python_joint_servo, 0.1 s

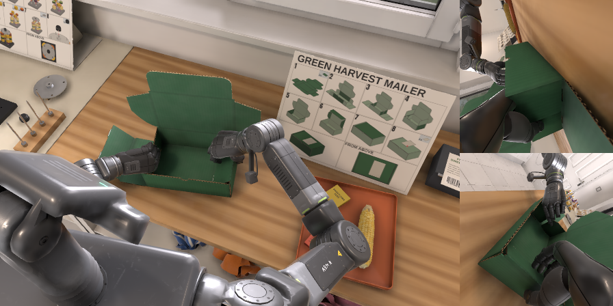R joints 49 31 -49 94 72 -68 -55, 500 -75 821, 28 1 -96, -4 100 0, 37, tips 14 16 124, 21 69 125, 4 68 125, -12 65 122, -27 67 109. L joints 19 48 -42 114 30 -20 -58, 494 147 816, 90 0 -43, 0 100 0, 0, tips 16 -42 124, 17 -53 125, 6 -45 62, -10 -43 56, -22 -42 51. Torso joints 269. Base. Camera -73 -234 1728, 55 14 -83, 21 -98 -3
right.servo_j([0.855, 0.540, -0.863, 1.636, 1.252, -1.184, -0.956])
right.gripper.move(0.037)
right.move_thumb(0.014, 0.016, 0.124)
right.move_index(0.021, 0.069, 0.125)
right.move_middle(0.004, 0.068, 0.125)
right.move_ring(-0.012, 0.065, 0.122)
right.move_little(-0.027, 0.067, 0.109)
left.servo_j([0.323, 0.834, -0.738, 1.982, 0.517, -0.355, -1.006])
left.gripper.move(0.000)
left.move_thumb(0.016, -0.042, 0.124)
left.move_index(0.017, -0.053, 0.125)
left.move_middle(0.006, -0.045, 0.062)
left.move_ring(-0.010, -0.043, 0.056)
left.move_little(-0.022, -0.042, 0.051)
torso.move(0.269)
base.move(0.000, 0.000, 0.000)

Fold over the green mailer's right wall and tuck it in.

right.servo_j([0.795, 0.588, -0.857, 1.718, 1.172, -1.085, -0.992])
right.gripper.move(0.014)
right.move_thumb(0.015, 0.035, 0.121)
right.move_index(0.021, 0.059, 0.123)
right.move_middle(0.004, 0.064, 0.124)
right.move_ring(-0.012, 0.064, 0.122)
left.servo_j([0.303, 0.826, -0.735, 1.962, 0.489, -0.316, -1.023])
left.move_thumb(0.021, -0.081, 0.101)
left.move_index(0.025, -0.013, 0.097)
left.move_little(-0.021, -0.042, 0.051)
